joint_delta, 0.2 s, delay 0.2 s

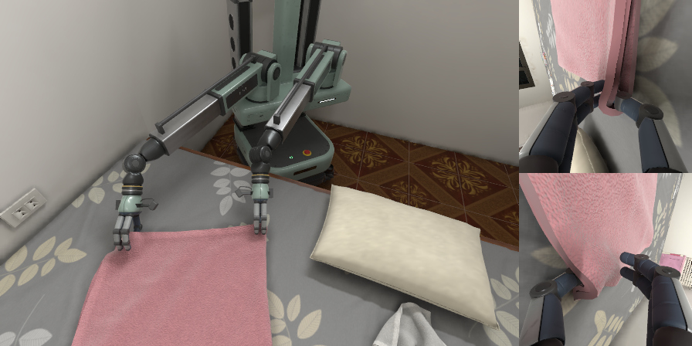R joints 60 84 246 41 -46 -56, 557 -821 46, 72 -31 -62, 57 -24 79, 41, tips 0 -30 145, 12 28 147, -12 29 146. L joints -50 83 262 -36 -39 47, 661 -428 38, 74 -31 -60, -55 23 -80, 0, tips 0 11 146, 12 -6 147, -12 -7 147. Torso joints 197. Camera 1068 -612 775, -63 28 -73, 39 92 1

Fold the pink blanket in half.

R502504502499495501499t500501500i500501500m500500500 L500500500500499499500t500469482i500523488m500524487
